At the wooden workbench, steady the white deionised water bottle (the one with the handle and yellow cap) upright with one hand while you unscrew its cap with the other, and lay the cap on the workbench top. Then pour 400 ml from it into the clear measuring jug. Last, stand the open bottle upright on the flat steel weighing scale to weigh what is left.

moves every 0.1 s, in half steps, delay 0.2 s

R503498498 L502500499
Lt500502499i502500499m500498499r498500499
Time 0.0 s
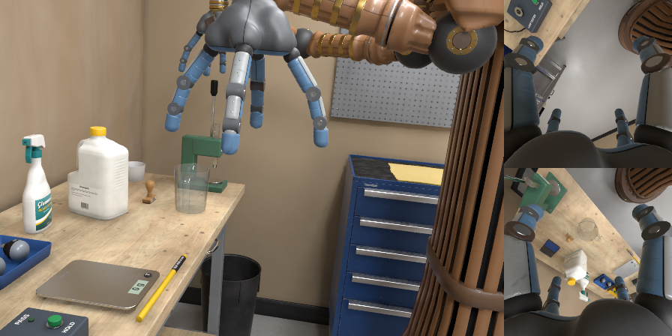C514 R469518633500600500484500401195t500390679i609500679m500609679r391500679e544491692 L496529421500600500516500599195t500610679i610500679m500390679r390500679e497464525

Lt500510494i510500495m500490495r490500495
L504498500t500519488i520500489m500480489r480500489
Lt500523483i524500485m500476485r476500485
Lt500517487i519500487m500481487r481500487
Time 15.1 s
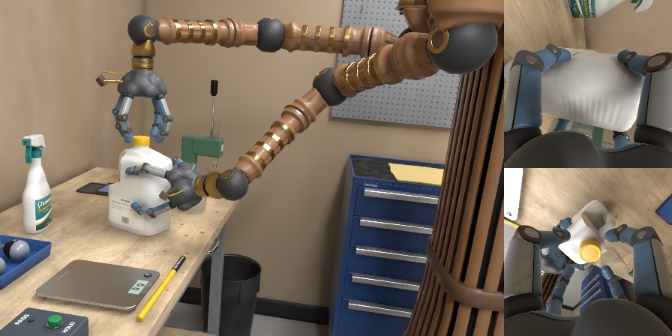C514 R423566579500600500543500590095t500443679i557500679m500557679r443500679e511489635 L431602573415523548451432445141t500582679i568516679m483421682r415487681e557522590

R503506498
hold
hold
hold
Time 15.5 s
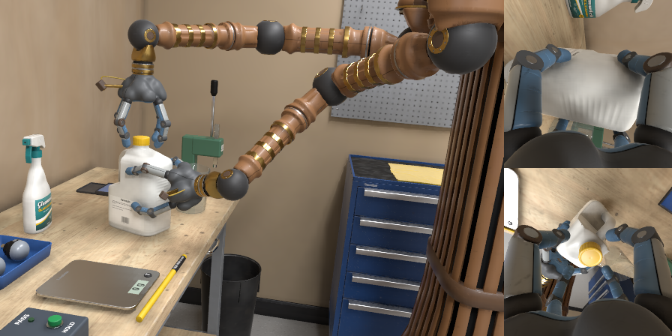C514 R423568578500600500549500587095t500442679i557500679m500557679r443500679e511490635 L431602573415523548451432445141t500582679i568516679m483422682r415488681e557522590

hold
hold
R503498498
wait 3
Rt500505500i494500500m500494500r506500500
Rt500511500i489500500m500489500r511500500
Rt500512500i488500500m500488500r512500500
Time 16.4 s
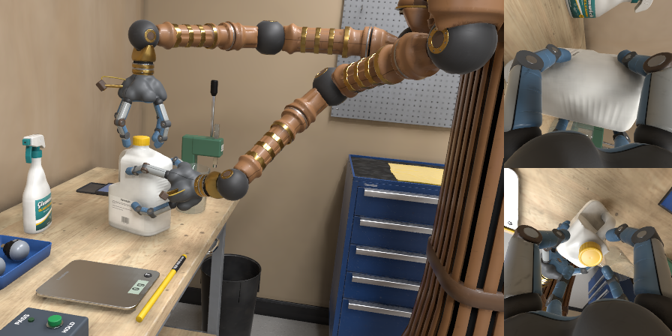C514 R424568578500600500548500587093t500443679i556500679m500557679r444500679e512490635 L431602573415523548451432445141t500582679i568516679m483422682r415488681e557522590

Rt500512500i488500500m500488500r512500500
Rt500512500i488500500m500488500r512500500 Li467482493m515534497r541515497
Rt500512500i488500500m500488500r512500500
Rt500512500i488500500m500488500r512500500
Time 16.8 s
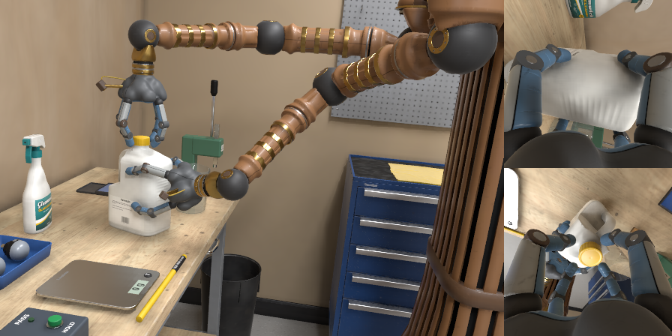C514 R424568578500600500548500587063t500459679i542500679m500542679r458500679e512490635 L431602573415523548451432445141t500582679i568516679m483422682r415488681e557522590

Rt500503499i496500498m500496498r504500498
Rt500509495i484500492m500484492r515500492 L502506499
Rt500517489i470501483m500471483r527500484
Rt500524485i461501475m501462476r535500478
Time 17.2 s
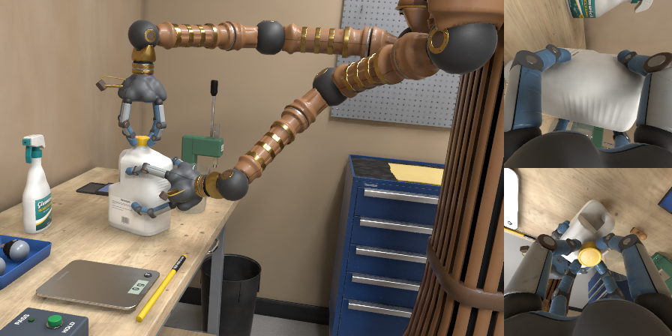C514 R423568579500600500548500587044t500470677i534499678m499533678r470500676e512490635 L431602573415523548451432445141t500582679i568516679m483421682r415488681e557522590

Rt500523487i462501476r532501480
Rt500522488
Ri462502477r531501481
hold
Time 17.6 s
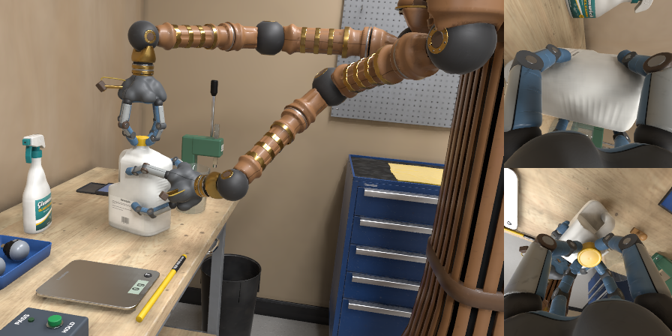C514 R423568579500600500548500587040t500472676i532499677m499531677r473499675e512490635 L431602573415523548451432445141t500582679i568516679m483421682r415488681e557522590

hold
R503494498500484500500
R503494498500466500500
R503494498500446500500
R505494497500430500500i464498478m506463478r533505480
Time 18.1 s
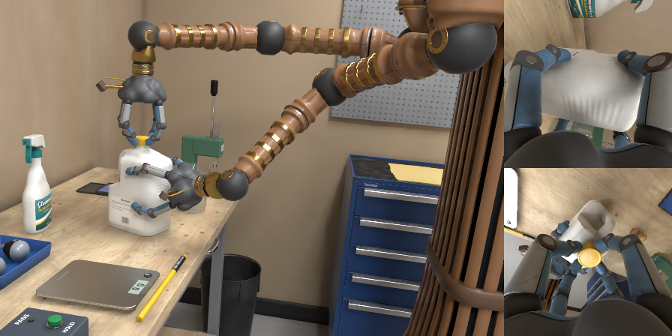C514 R423568579500600500541500591040t500472676i531501677m497531677r472498675e512490635 L431602573415523548451432445141t500582679i568516679m483421682r415488681e557522590

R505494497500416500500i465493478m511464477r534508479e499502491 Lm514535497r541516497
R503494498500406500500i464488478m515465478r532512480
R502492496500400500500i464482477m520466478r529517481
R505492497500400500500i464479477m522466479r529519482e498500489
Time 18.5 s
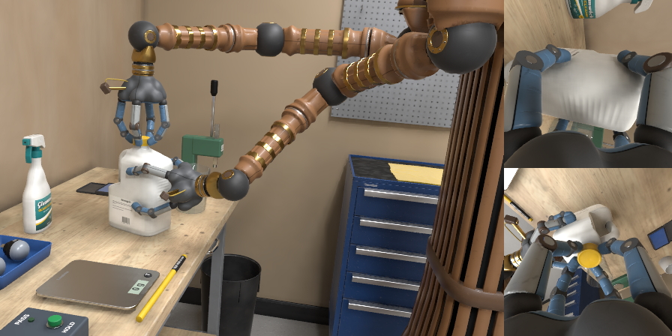C514 R424568579500600500489500599036t500473676i530512676m487529676r474490674e512491636 L431602573415523547452432445141t500582679i568516679m482421682r415488681e557521590

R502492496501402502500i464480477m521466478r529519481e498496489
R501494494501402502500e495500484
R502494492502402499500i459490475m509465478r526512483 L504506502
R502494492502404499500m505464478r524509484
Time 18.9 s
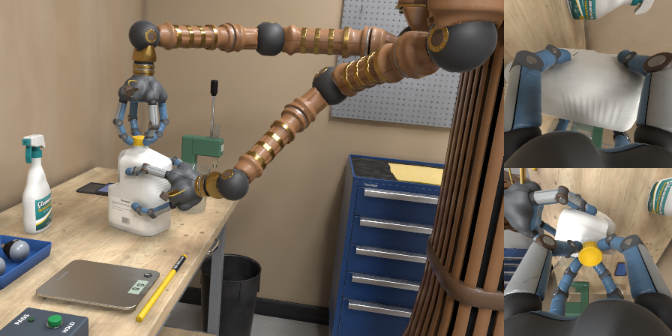C514 R424568579499600500425500567038t500473676i536500678m501530677r476499674e512491637 L431602573415523547451433444141t500583679i568515679m482422681r415488681e557521590

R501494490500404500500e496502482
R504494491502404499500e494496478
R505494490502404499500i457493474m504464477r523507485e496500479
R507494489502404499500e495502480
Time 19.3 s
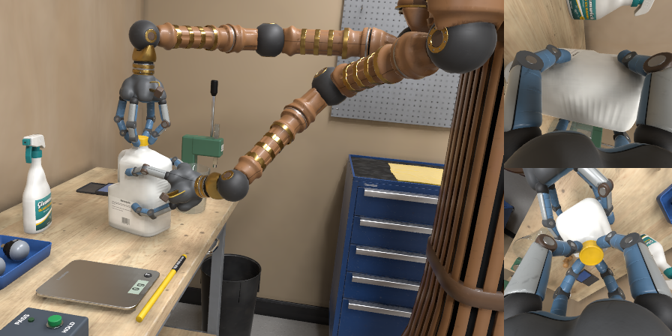C514 R423568580499600499400499500038t500473676i537499678m503530677r477501674e512491636 L431602572415522547451433443141t500582679i568515679m482421682r415488680e557522590

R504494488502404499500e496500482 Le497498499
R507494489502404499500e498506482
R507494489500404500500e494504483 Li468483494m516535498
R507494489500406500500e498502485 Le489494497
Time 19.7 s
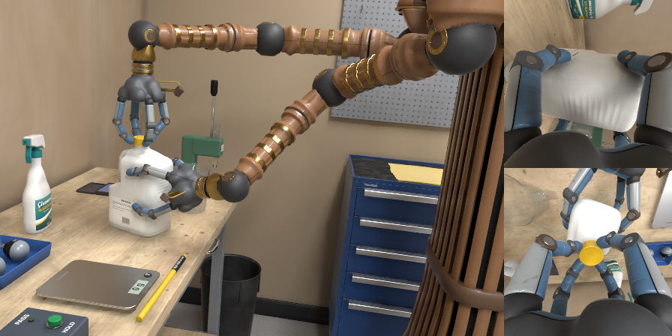C514 R423568580500600500425500434038t500472676i537499678m502530677r477501674e512491636 L431602573415522547452433444141t500582679i568515679m482421681r415488680e558522590

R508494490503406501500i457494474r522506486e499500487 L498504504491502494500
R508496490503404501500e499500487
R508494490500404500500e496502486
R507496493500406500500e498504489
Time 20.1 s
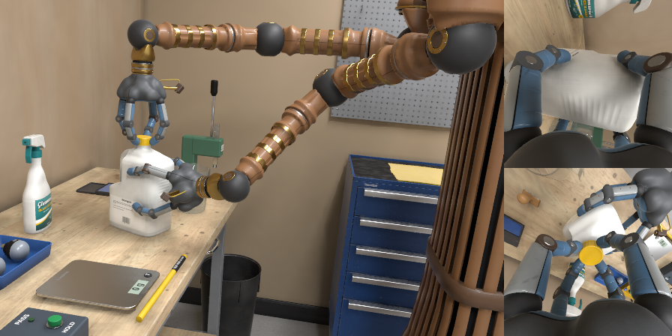C514 R423568579500600500487500401038t500472676i537498678m502530677r477500674e512491635 L432602573415522548452432445141t500582679i568515679m482421682r415487680e558523590

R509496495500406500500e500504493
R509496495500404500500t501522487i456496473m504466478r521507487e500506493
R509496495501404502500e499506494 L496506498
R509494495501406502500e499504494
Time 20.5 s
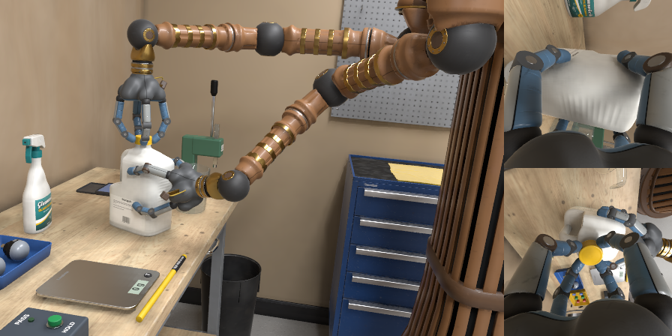C514 R423567579500600500556499417038t500471676i537498678m502529677r477500674e512491635 L432602573415522548451431446141t500582679i568515679m482421682r415487680e558522590

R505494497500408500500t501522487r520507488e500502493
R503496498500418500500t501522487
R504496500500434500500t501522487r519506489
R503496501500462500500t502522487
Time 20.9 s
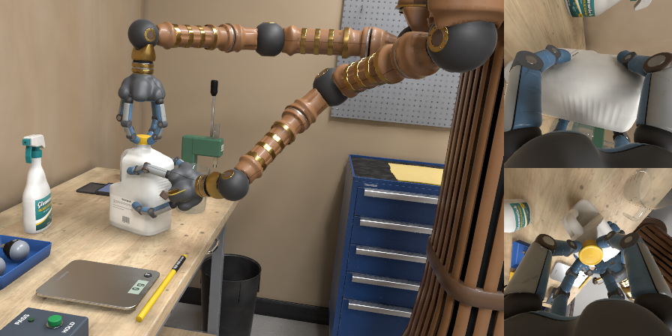C514 R423567578500600500597500474038t500472676i537498678m503529677r477500674e512491635 L431602573415523548451431446141t500582679i568515679m482421682r415487680e557522590

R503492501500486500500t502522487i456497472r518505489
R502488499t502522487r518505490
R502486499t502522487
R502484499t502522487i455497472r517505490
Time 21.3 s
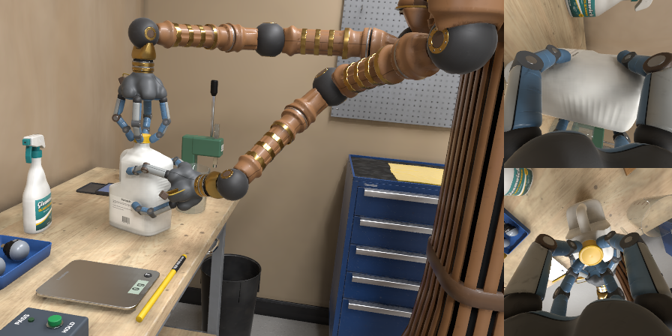C514 R424566578500600500600500499038t500472676i537498678m503530677r477500674e512491635 L431602573416523548451432446141t500582679i568515679m482421682r415487680e557522590

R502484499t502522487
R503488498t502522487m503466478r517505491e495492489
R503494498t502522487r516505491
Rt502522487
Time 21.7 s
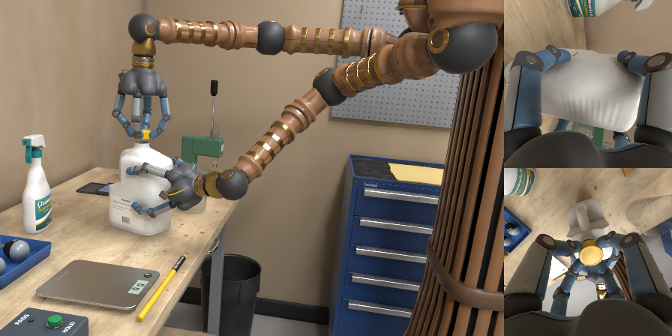C514 R424563578500600500600500498038t500472676i537498678m503530677r477500674e512489635 L431602573415523548451432446141t500582679i568515679m482421682r415487680e557522590

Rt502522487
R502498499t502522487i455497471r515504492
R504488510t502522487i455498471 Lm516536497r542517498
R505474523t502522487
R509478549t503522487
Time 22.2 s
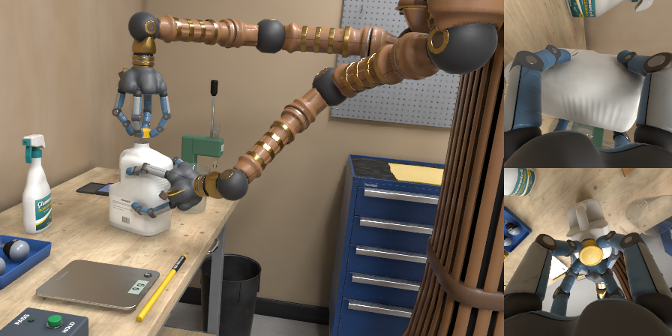C514 R424562579500600500600500498038t500472676i537498678m502530677r477500674e512489636 L431602573415523548450432446141t500582679i568515679m482421682r415487680e557522590

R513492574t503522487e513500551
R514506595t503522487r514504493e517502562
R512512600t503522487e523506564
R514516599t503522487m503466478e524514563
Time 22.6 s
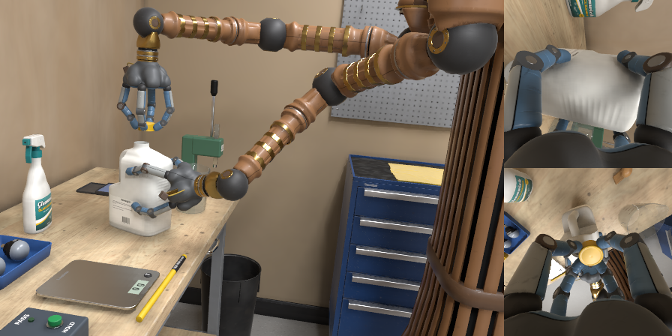C514 R425559592500600500600500498038t500472676i537499678m502530677r477500674e515487649 L431602573415523548450432446141t500582679i568515679m482421682r415487680e557522590

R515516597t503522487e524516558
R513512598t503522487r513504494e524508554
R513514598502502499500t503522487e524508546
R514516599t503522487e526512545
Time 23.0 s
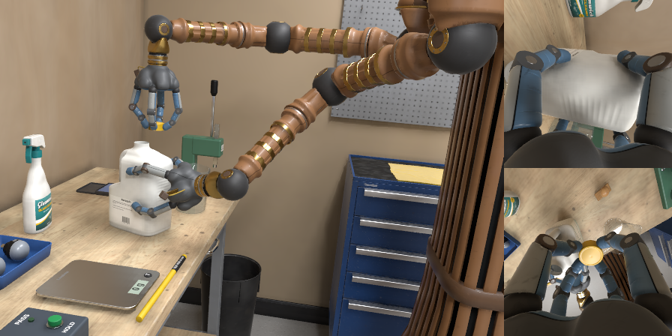C514 R428563614500600500600500498038t500472676i536499678m501530677r477500675e522489664 L431602573415523548451432446141t500582679i568515679m482421682r415487680e557522590

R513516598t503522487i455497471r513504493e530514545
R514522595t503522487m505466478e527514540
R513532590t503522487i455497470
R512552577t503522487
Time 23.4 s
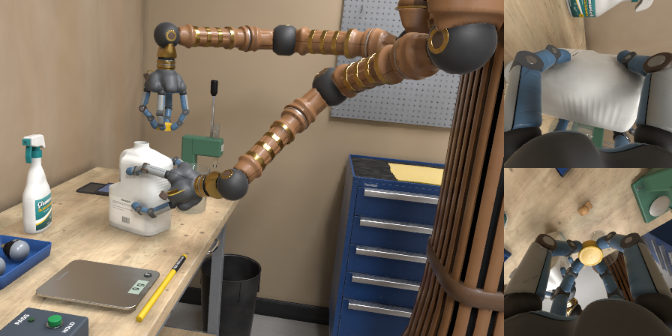C514 R431567636500600500600500498038t500472676i536499678m501529677r476500675e529491675 L431602573415523548451432446141t500582679i568515679m482421682r415487680e557522590

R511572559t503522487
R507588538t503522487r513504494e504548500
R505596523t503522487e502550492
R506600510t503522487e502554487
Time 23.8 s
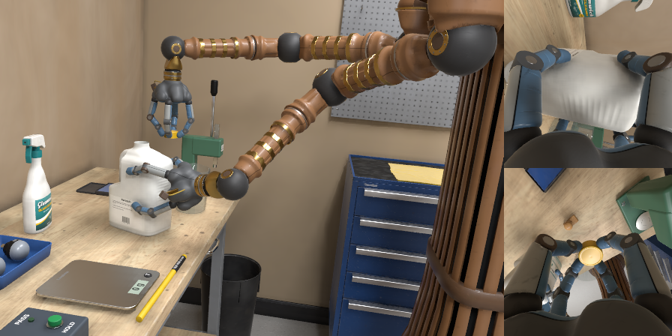C514 R433580652500600500600500498038t500472676i536499678m501529677r476500675e533499680 L431602573415523548451432446141t500582679i568515679m482421682r415487680e557522590

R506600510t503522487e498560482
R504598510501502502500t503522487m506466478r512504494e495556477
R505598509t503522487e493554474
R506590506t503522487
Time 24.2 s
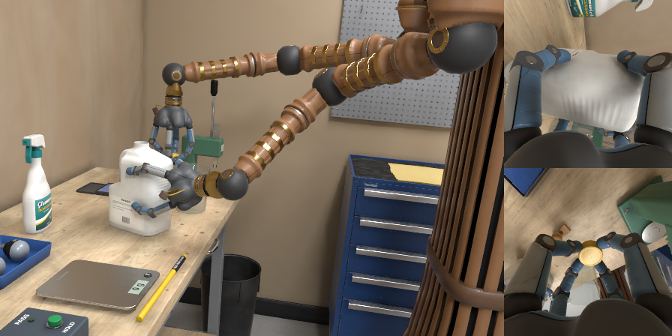C514 R434602656501600500600499497038t500472676i536499678m501529677r476500675e533511677 L431602573415523548451432446141t500582679i568515679m482421682r415487680e557522590

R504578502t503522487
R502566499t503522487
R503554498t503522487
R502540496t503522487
